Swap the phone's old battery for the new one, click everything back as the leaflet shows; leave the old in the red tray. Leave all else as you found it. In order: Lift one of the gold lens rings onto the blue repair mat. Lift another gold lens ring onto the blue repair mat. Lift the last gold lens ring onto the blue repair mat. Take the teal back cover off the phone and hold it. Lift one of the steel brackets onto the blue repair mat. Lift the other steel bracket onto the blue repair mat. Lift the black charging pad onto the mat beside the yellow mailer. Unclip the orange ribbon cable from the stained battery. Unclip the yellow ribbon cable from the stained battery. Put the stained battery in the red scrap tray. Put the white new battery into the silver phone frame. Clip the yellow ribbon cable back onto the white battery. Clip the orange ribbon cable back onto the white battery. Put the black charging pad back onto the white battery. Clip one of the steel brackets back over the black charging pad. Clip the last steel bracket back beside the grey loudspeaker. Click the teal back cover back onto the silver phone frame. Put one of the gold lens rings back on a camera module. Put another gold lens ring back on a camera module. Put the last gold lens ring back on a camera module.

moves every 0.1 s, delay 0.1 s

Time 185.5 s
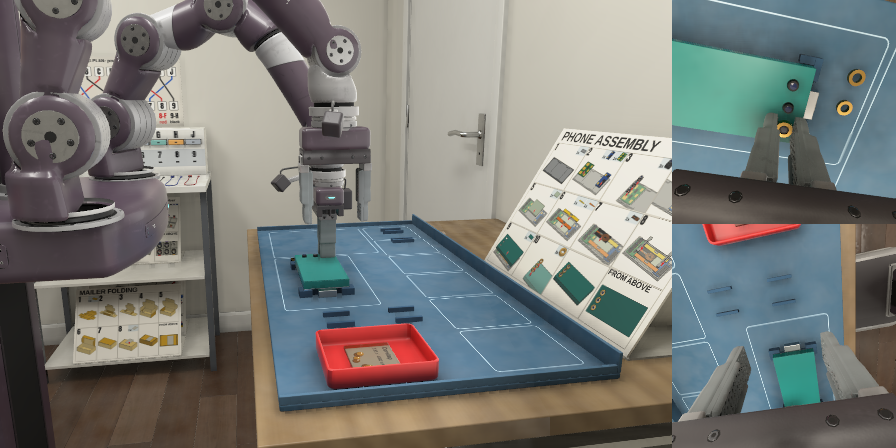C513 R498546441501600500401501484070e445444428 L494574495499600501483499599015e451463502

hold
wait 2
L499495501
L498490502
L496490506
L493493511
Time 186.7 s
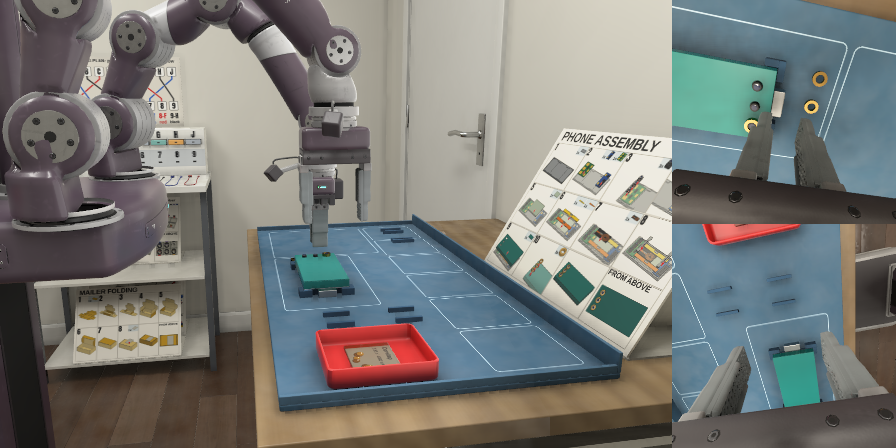C513 R498546441501600500401501484070e445444428 L489571504499600500483500599025e447459507

L492506514
L494511508
L497514503
L499514501
L499512500
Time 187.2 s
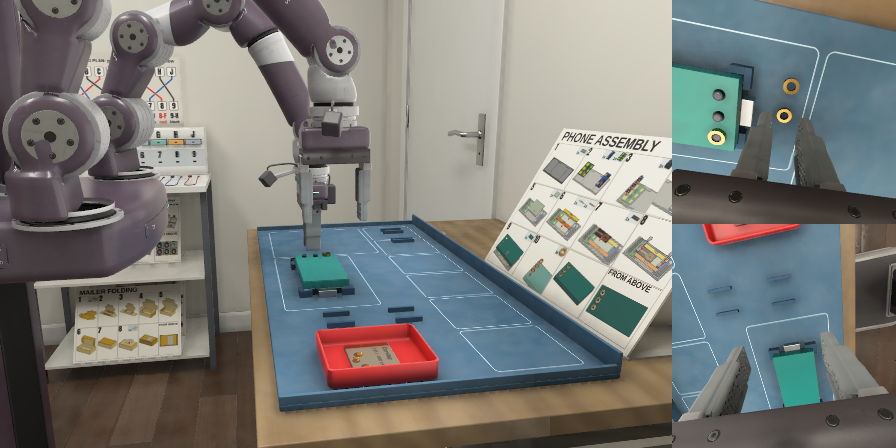C513 R498546441501600500401501484070e445444428 L486575510499600500483500599025e448460510

L499506500
hold
hold
L498501500500500499503
L498503499500500500496
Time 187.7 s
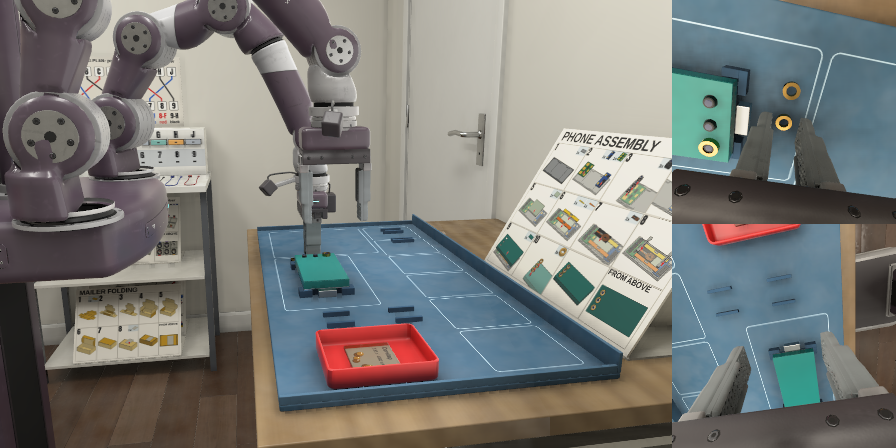C513 R498546441501600500401501484070e445444428 L486579510499600500483500599025e449462510

L498504499500500500500
L498503500
L498501500
hold
hold
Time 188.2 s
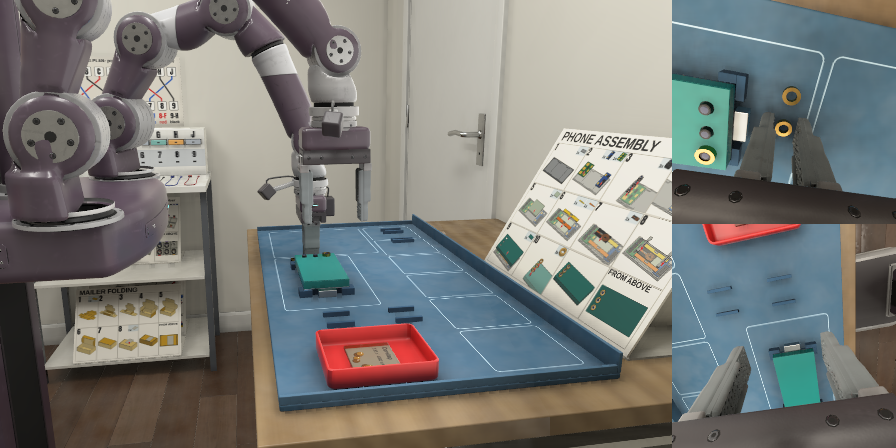C513 R498546441501600500401501484070e445444428 L486581510500600500483500599021e450463510

hold
hold
L499500500
hold
L499500500
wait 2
L499499500500500500497
L499499500500500500496
L499499500500500500497
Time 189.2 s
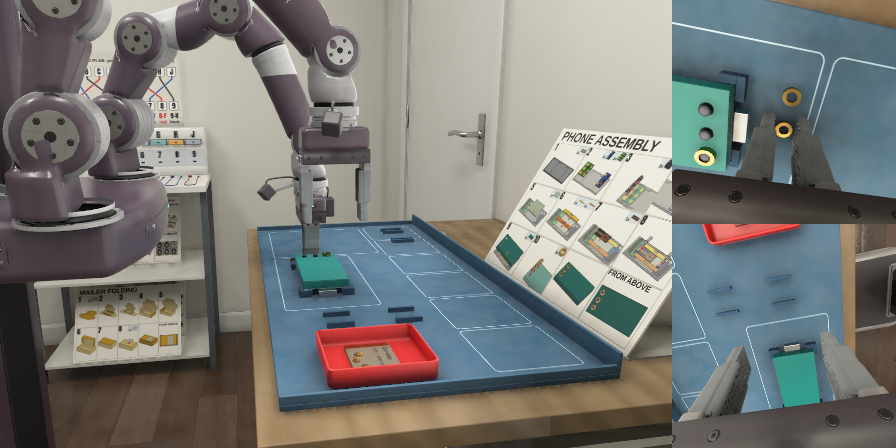C513 R498546441501600500401501484070e445444428 L486581510500600500483500599018e450464510

hold
L499499500500500500497
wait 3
L500495500500500500494
L500489500
L499485500500500500494
L499483500
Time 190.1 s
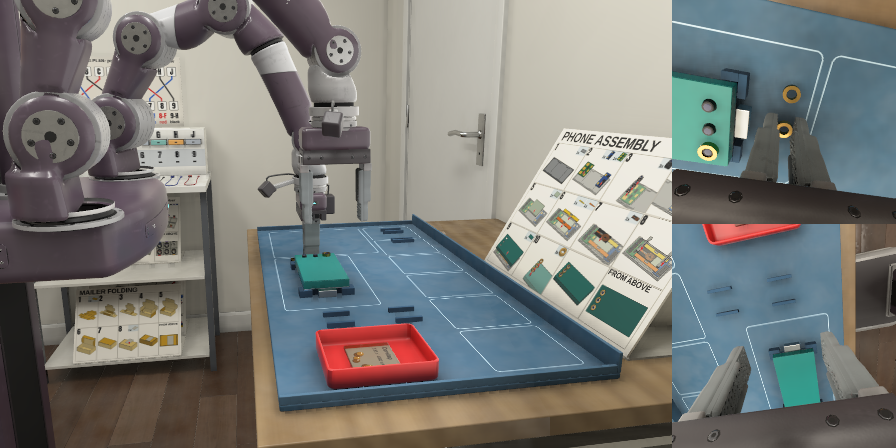C513 R498546441501600500401501484070e445444428 L486579510500600500483500599015e449462510

L500481498
L499483495
L500488488
L502494482
L503497479
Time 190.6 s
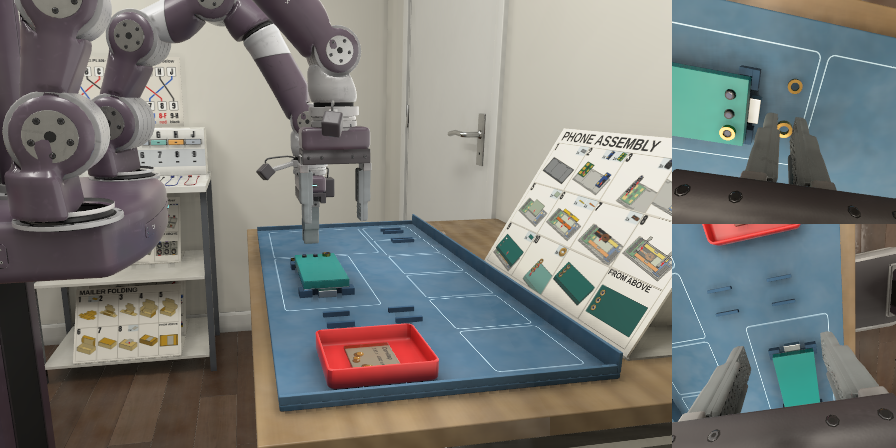C513 R498546441501600500401501484070e445444428 L486571507499600500483499599015e445457509

L502498479
L503499480
L504501482
L503505487
L501508492
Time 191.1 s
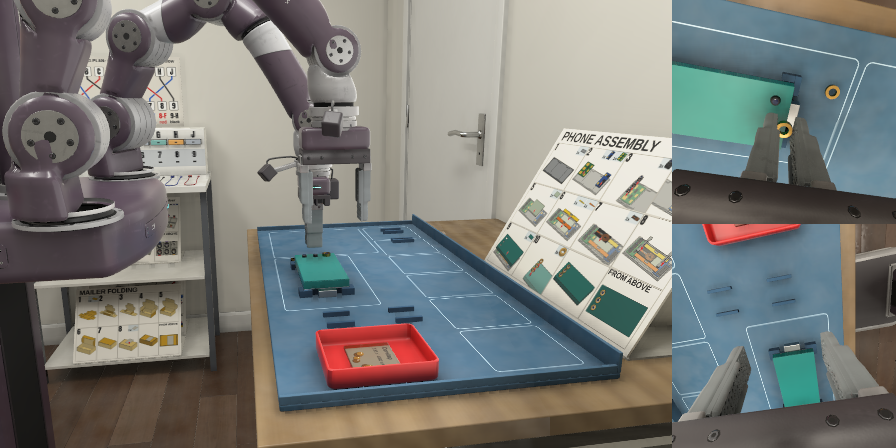C513 R498546441501600500401501484070e445444428 L488570497499600501483499599015e446458503

L499506497
L499502500
hold
L499500500
hold
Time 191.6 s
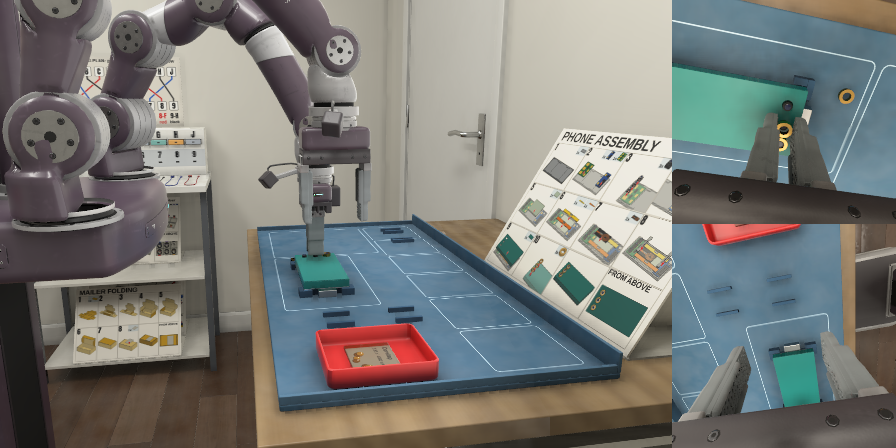C513 R498546441501600500401501484070e445444428 L488573495499600500483500599015e447460502

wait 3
L499500500
L500501500
hold
L499500501
L498500501
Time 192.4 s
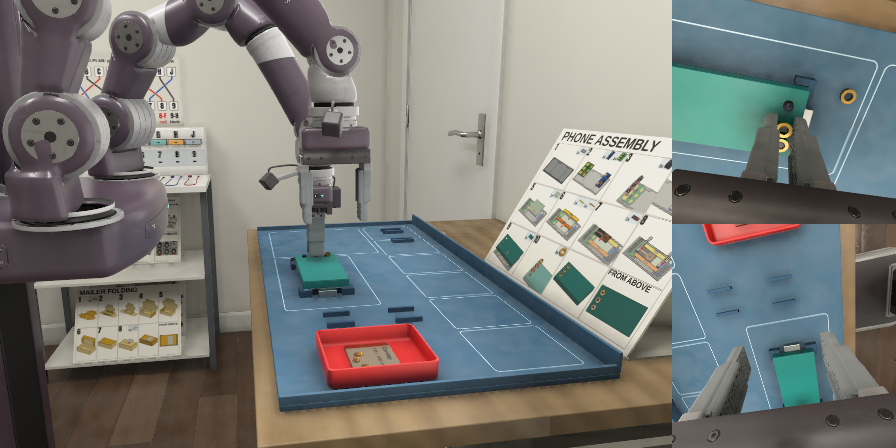C513 R498546441501600500401501484070e445444428 L489573494499600500483500599015e448461502

hold
hold
hold
L499500500
hold
L499500500
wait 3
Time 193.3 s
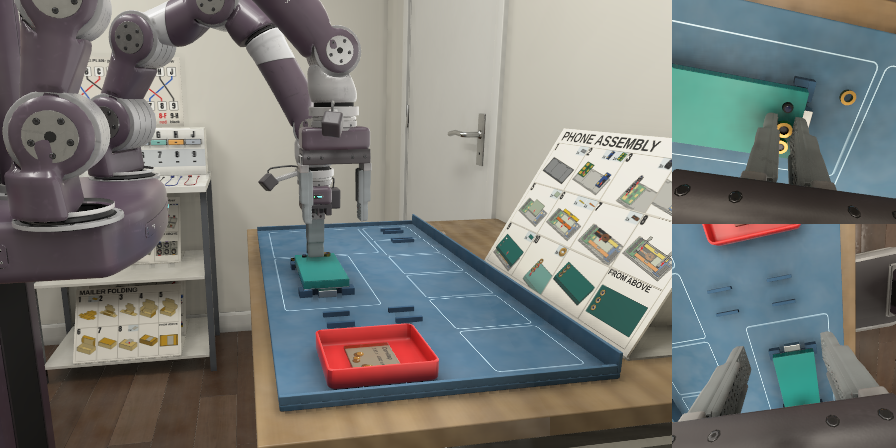C513 R498546441501600500401501484070e445444428 L488574494499600500483500599015e448461502

L498501500
L498502500
L498502500
L499503499
hold
hold
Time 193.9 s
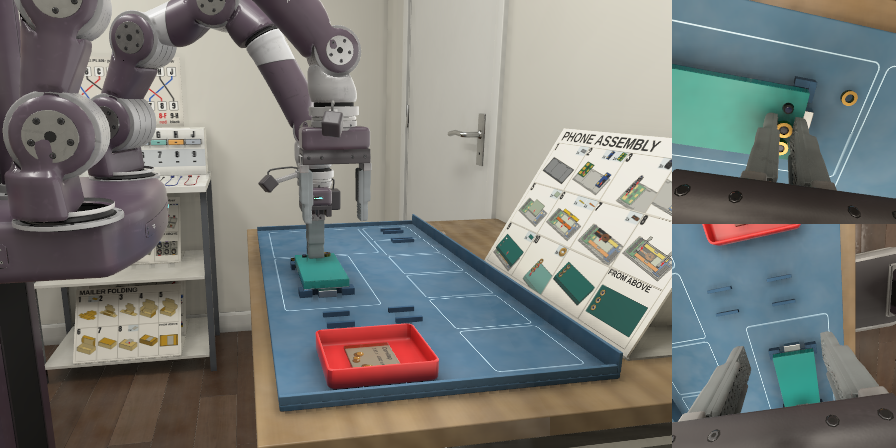C513 R498546441501600500401501484070e445444428 L488574494500600501483499599015e448461502

hold
hold
L499501500
hold
L498500500
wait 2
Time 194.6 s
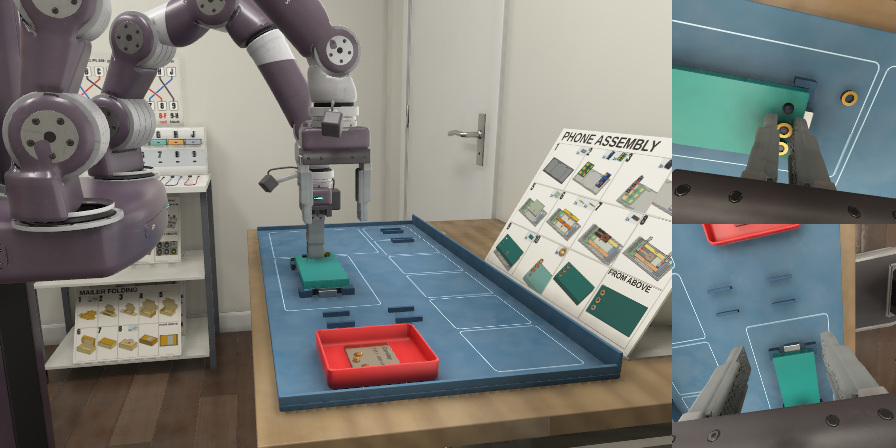C513 R498546441501600500401501484070e445444428 L488574494500600500483500599015e448461502

hold
L498500499500500500514
L498500499500500500510
hold
hold
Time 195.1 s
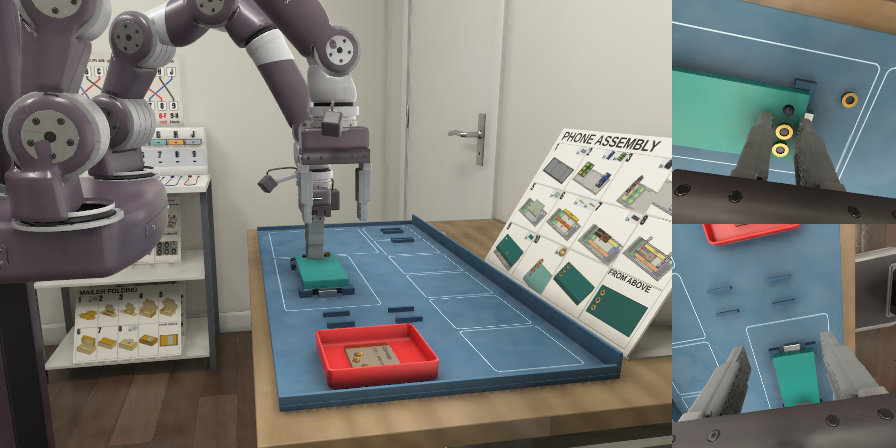C513 R498546441501600500401501484070e445444428 L488575494500600500483500599025e448461502

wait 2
L500494501
L499489502
L495489506
L491492511
L488496515
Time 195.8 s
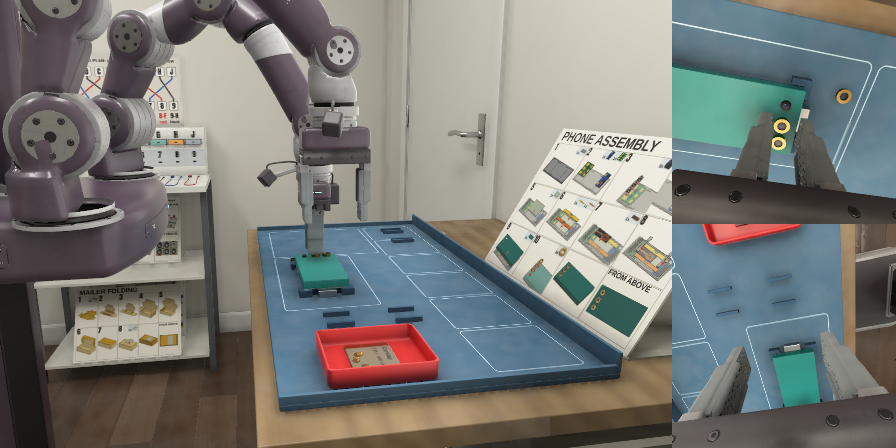C513 R498546441501600500401501484070e445444428 L488571495500600500483500599025e446459503

L486498516
L486499518
L487499518
L487502517
L487506514
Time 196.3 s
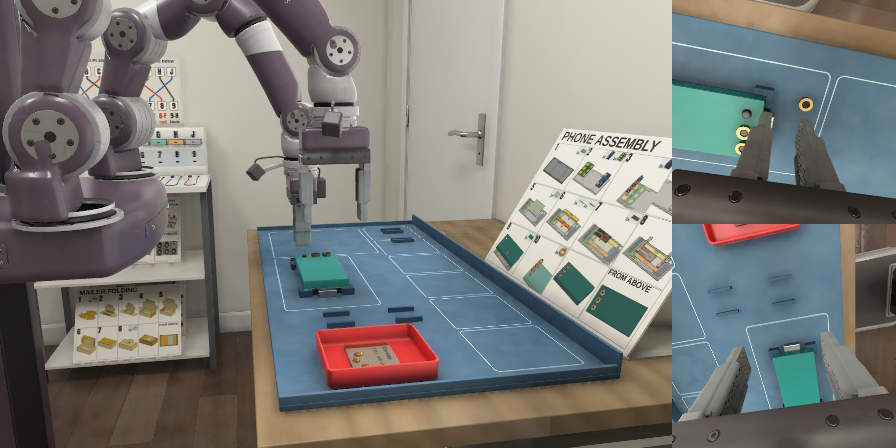C513 R498546441501600500401501484070e445444428 L481570504500600500483500599025e442456508

L492511509
L496515503
L499515500
L499512500
L499506500
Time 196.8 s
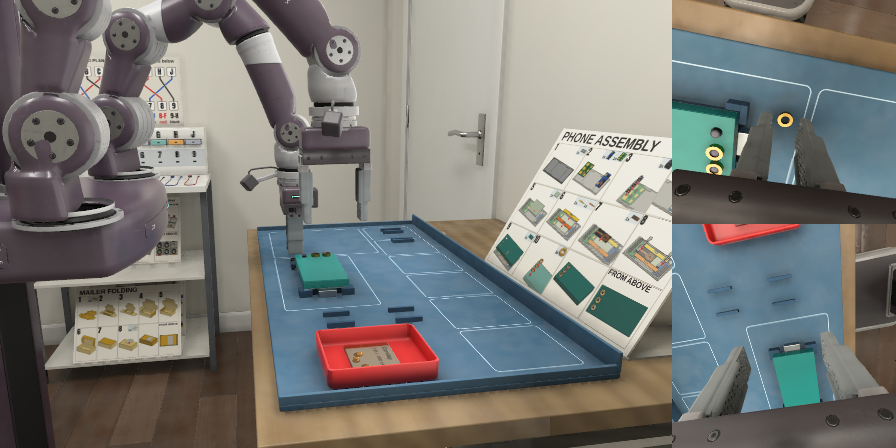C513 R498546441501600500401501484070e445444428 L478577508499600500483500599025e445459509

hold
hold
L499501501500500500503
L499504501500500500496
L499505501
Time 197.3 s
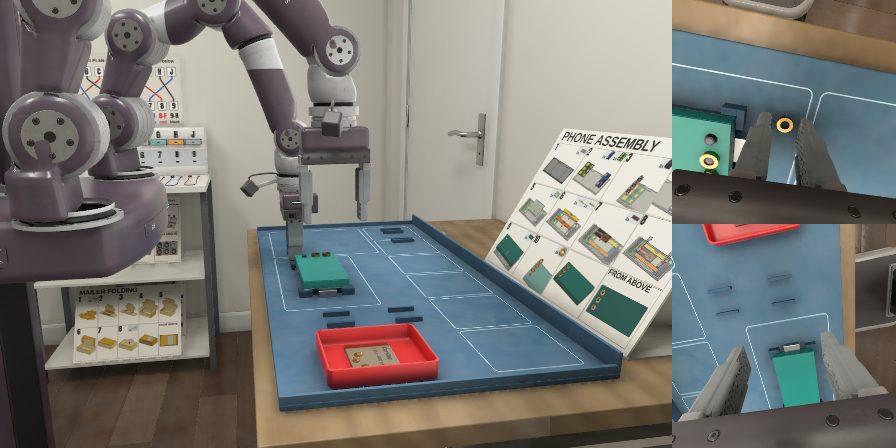C513 R498546441501600500401501484070e445444428 L478579508499600500483500599028e445460510

L499504501
hold
hold
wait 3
L499500499
hold
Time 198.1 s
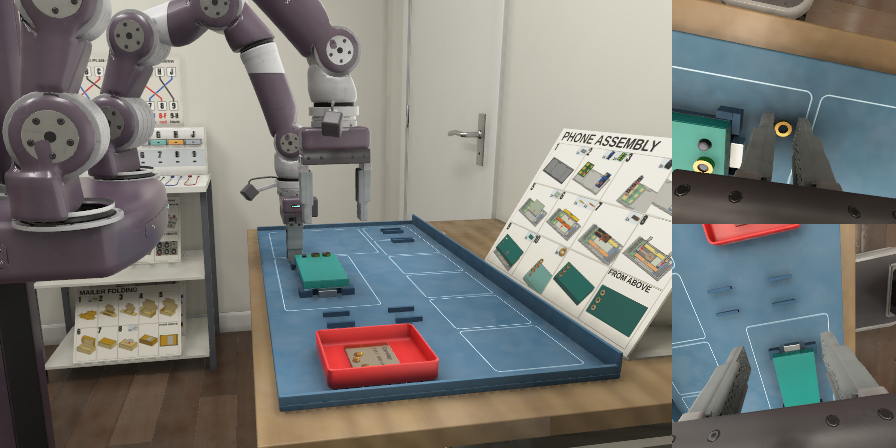C513 R498546441501600500401501484070e445444428 L478581509499600500483500599021e446461510

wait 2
L499500500500500500497
L499500500500500500508
L499499500500500500508
L499499500500500500508
hold
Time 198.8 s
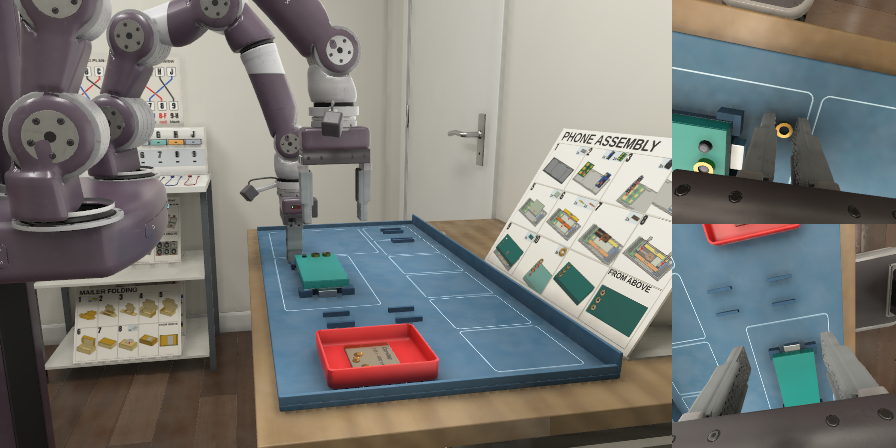C513 R498546441501600500401501484070e445444428 L478581508499600500483500599018e447461510

L499499500500500500497
hold
hold
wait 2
L500500500500500499504
hold
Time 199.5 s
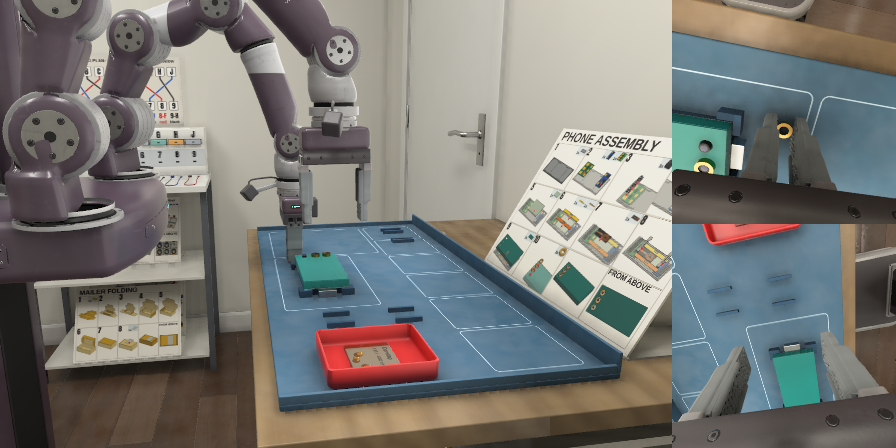C513 R498546441501600500401501484070e445444428 L477581508499600500483500599015e447461510

L499499500500500500500
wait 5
L499498500
hold
hold
hold
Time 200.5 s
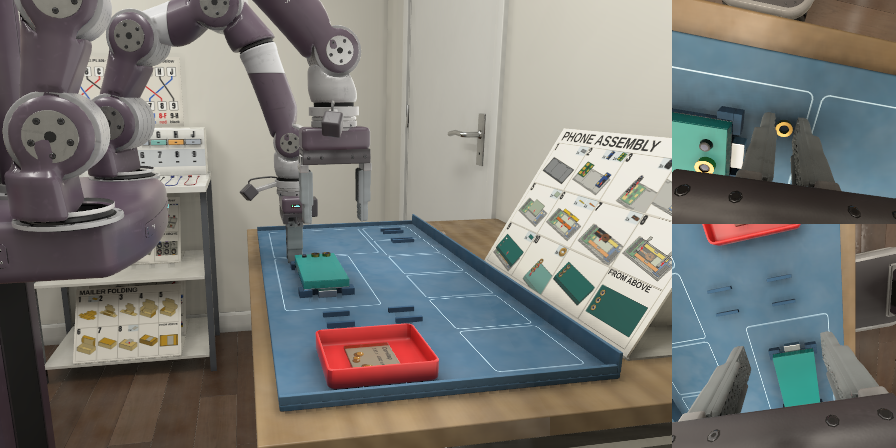C513 R498546441501600500401501484070e445444428 L478581508500600500483500599019e446461510

L499499500500500500497
L499499500500500500496
L500499500500500500497
hold
hold
hold
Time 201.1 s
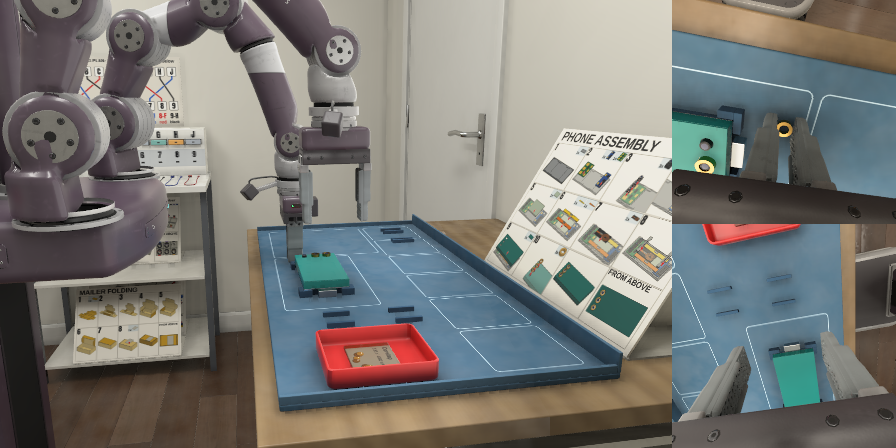C513 R498546441501600500401501484070e445444428 L478581508499600500483500599015e446461510

L499495500500500500494
L499489499
L499485499500500500494
L500483499500500500504
L501482497
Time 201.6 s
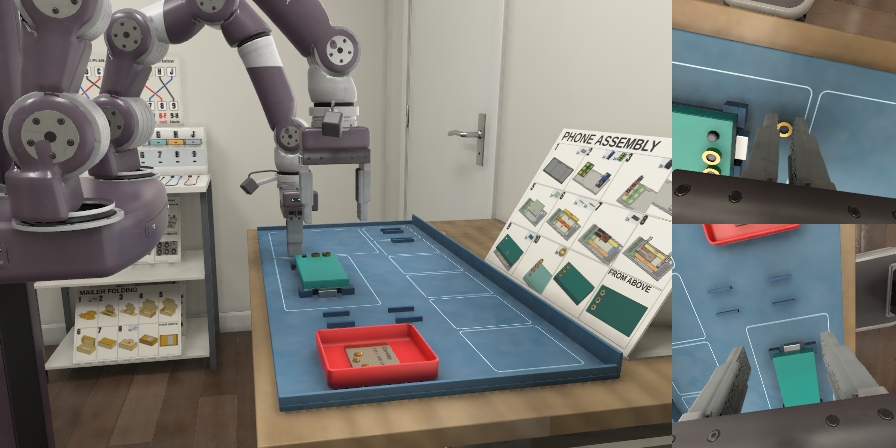C513 R498546441501600500401501484070e445444428 L478577508500600500483500599015e444458510

L502482494
L504488488
L506495482
L507498480
L507499480
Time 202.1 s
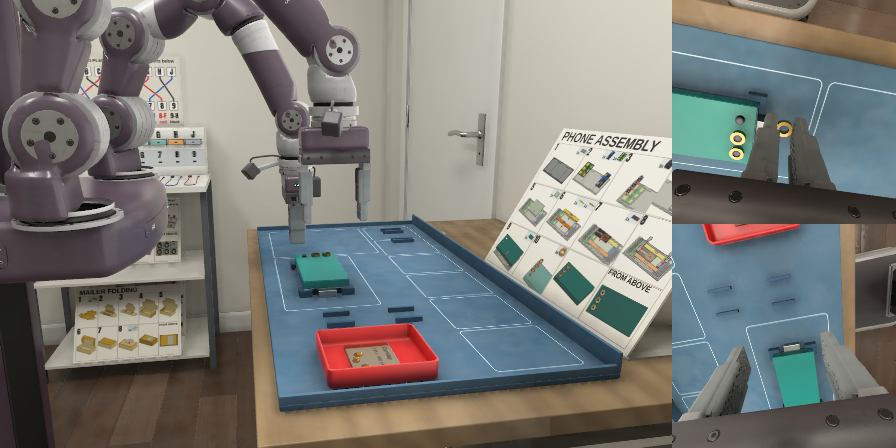C513 R498546441501600500401501484070e445444428 L480570503499600501483499599015e441455507

L506500481
L505501483
L504503488
L502506493
L501505497
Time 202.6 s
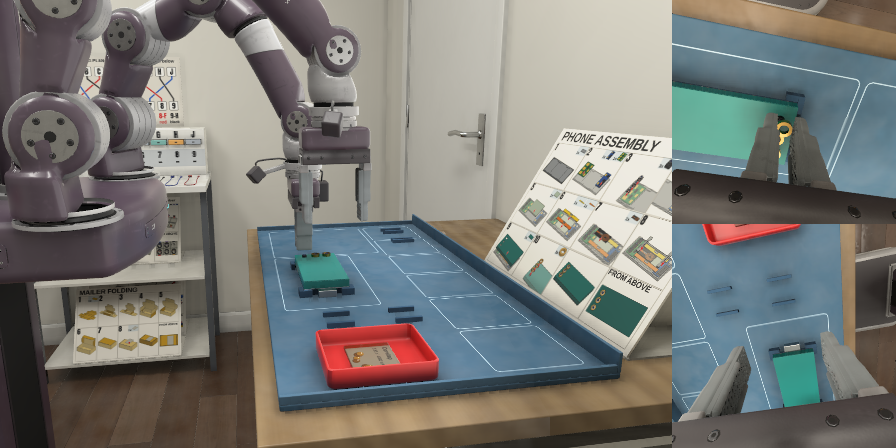C513 R498546441501600500401501484070e445444428 L483571494499600501483499599015e443457502

L499502500
hold
hold
hold
L499500500
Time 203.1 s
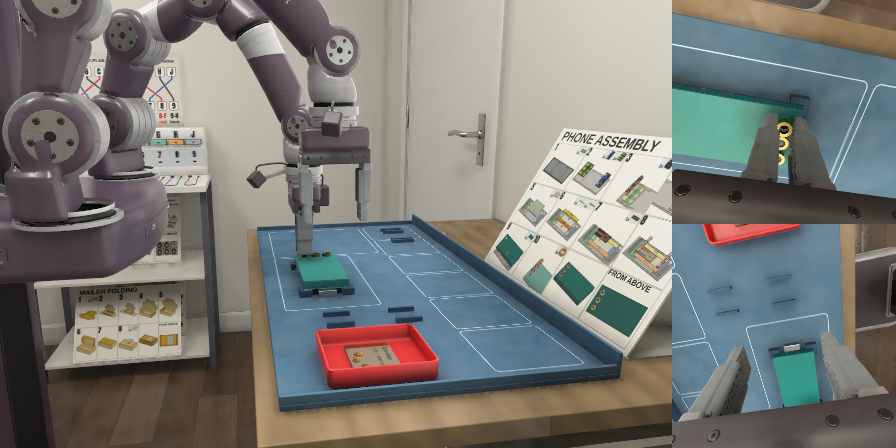C513 R498546441501600500401501484070e445444428 L483572493499600500483500599015e444458502

L499501500
L499501501
L499501501
L499501500
L499502500
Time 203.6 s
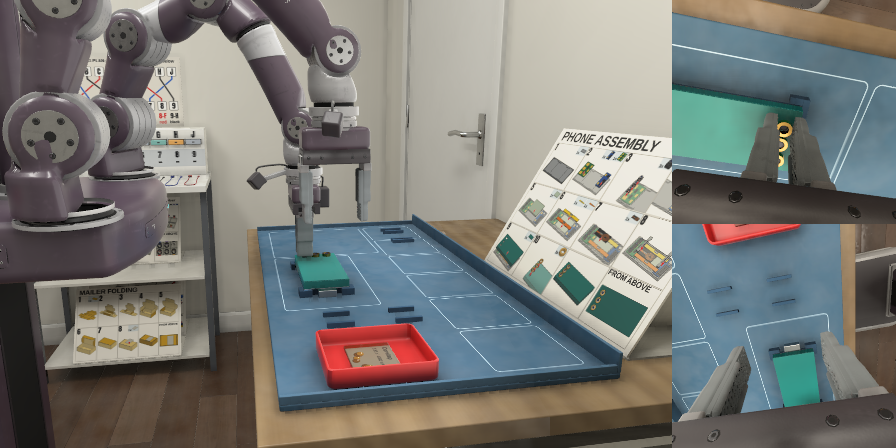C513 R498546441501600500401501484070e445444428 L483573494499600500483500599015e445458502

L499503501
L499499500
hold
hold
hold
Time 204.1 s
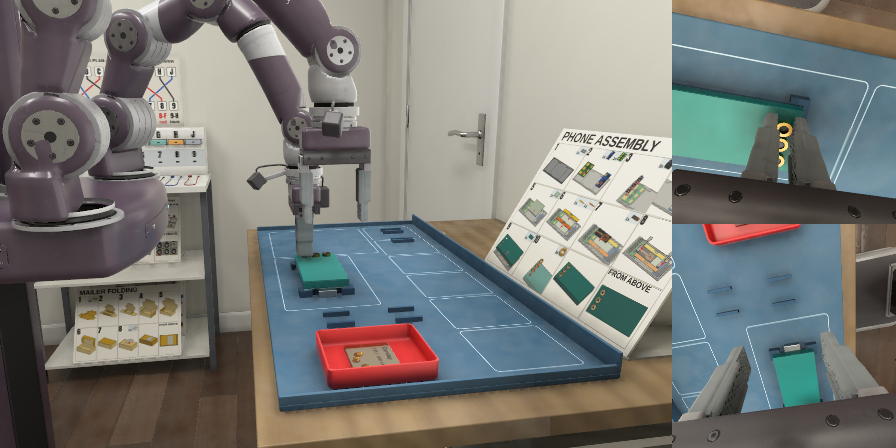C513 R498546441501600500401501484070e445444428 L483573494499600500483500599015e445458502

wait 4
L499500500
hold
L499501500
hold
L499500501
hold
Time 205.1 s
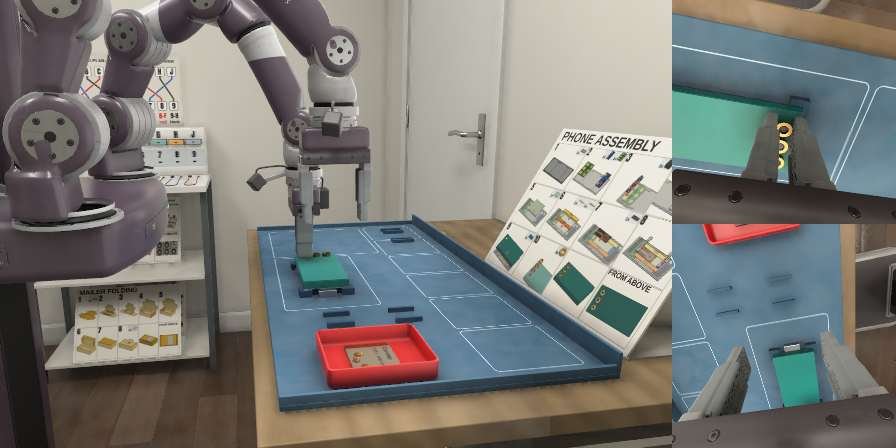C513 R498546441501600500401501484070e445444428 L483574494499600500483500599015e445459501

hold
L499500500
L499501500
L499502500
L498503500
hold
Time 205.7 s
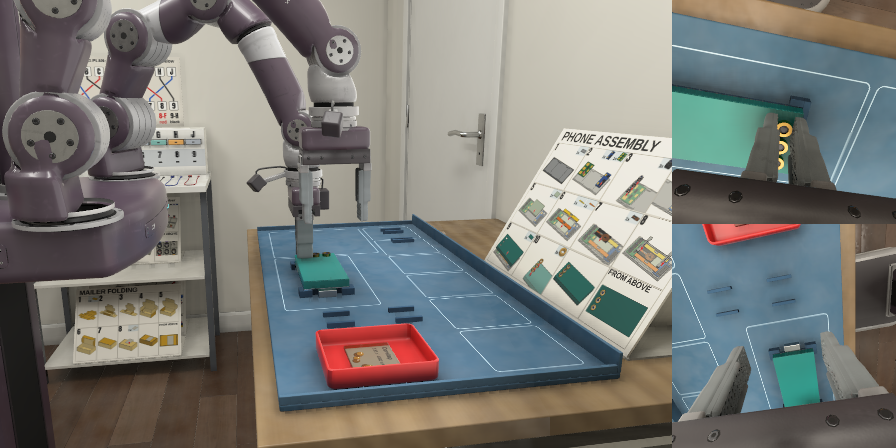C513 R498546441501600500401501484070e445444428 L483574494499600500483500599015e445459501

hold
L498501500
hold
L498500501
L498499501
hold
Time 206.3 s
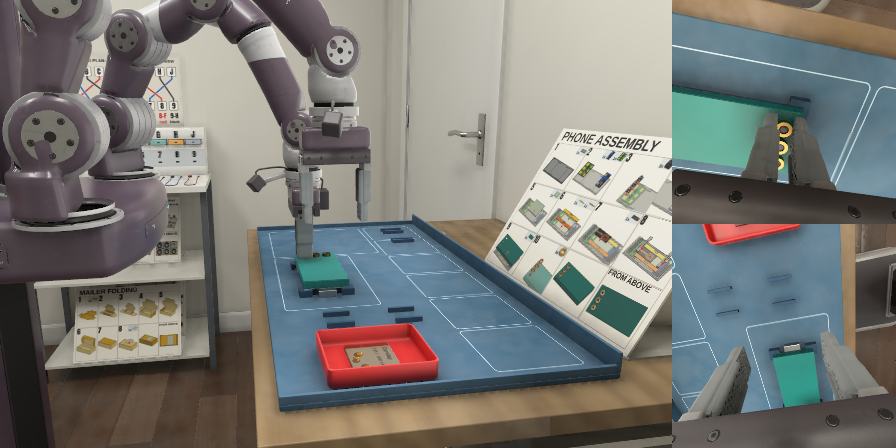C513 R498546441501600500401501484070e445444428 L483574494500600500483500599015e445459501

hold
L498499501500500500514
L498499501500500500511
hold
hold
hold
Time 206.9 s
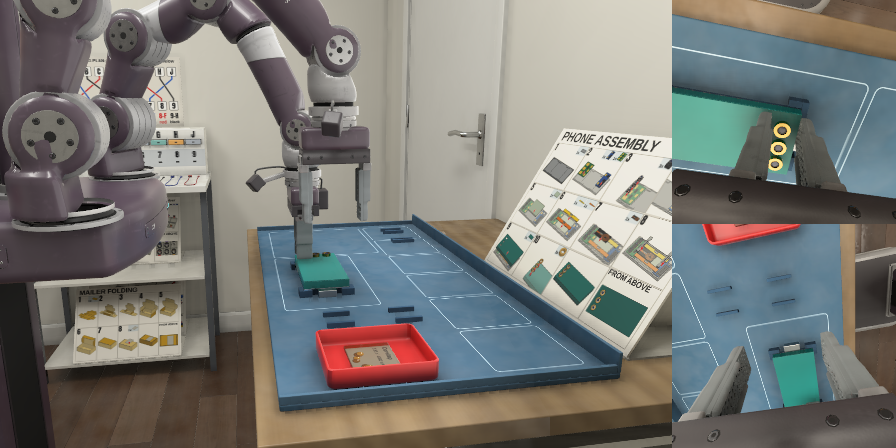C513 R498546441501600500401501484070e445444428 L483574494500600500483500599026e445459502

hold
L499489500
L499479500500500500503
L497473503
L493471508500500500517
L488472516
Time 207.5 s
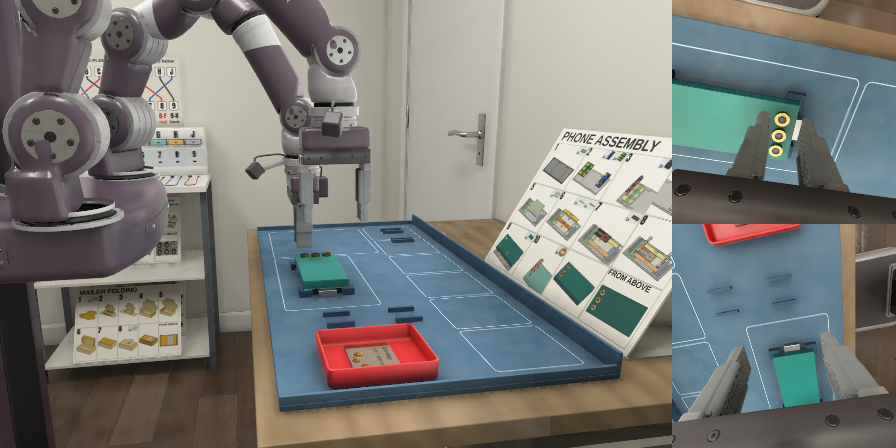C513 R498546441501600500401501484070e445444428 L483567494500600500483500599029e441455503

L484476523500500500516
L483477527
L483478527501500501517
L484479525501500501500
L486481523501500501516
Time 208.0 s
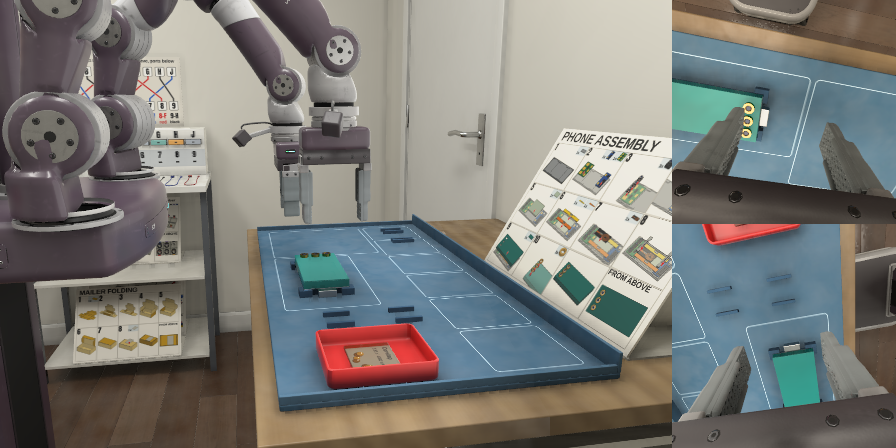C513 R498546441501600500401501484070e445444428 L475554506500600500483500599078e428445509

L488484520
L489487516
L493492509
hold
hold
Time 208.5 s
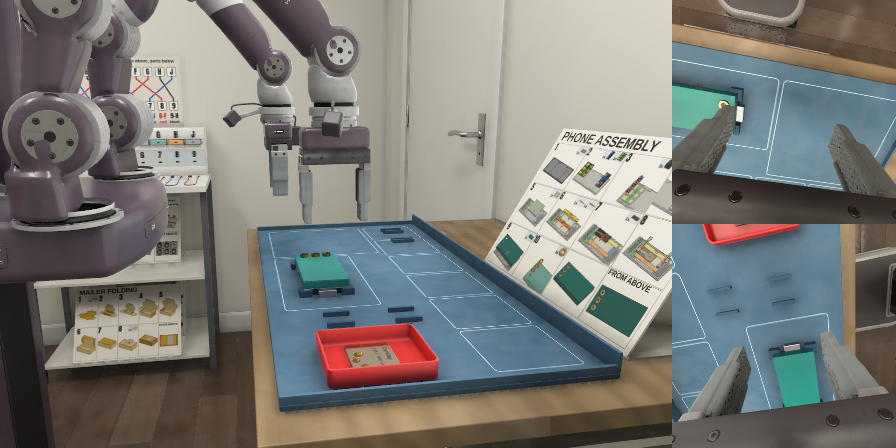C513 R498546441501600500401501484070e445444428 L470547515500600500483500599094e420441513

L499499500500500500500
L499499500
hold
hold
hold
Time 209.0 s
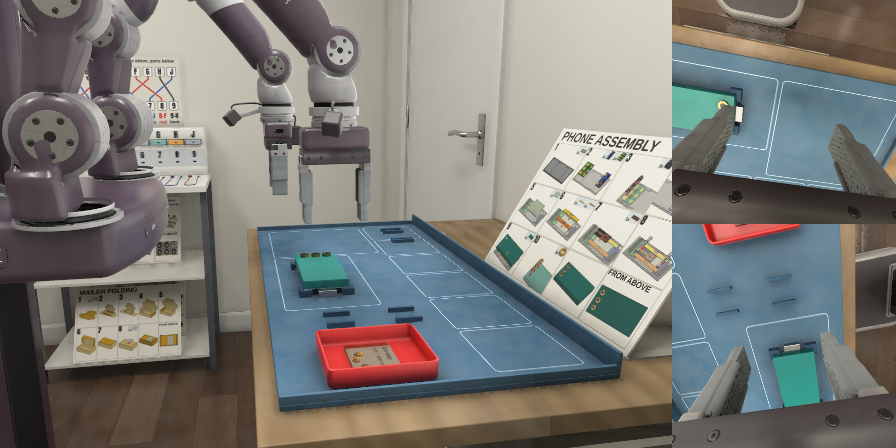C513 R498546441501600500401501484070e445444428 L470546515500600500483500599094e420441513

hold
hold
hold
hold
hold
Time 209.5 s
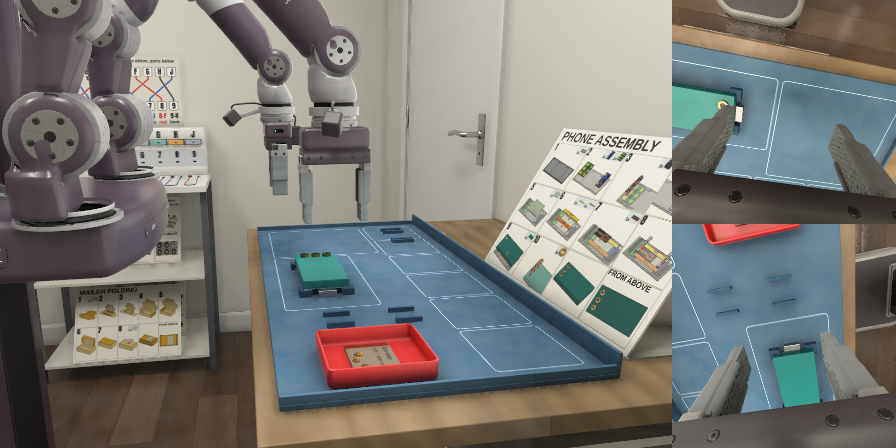C513 R498546441501600500401501484070e445444428 L470546515500600500483500599094e420441513

done
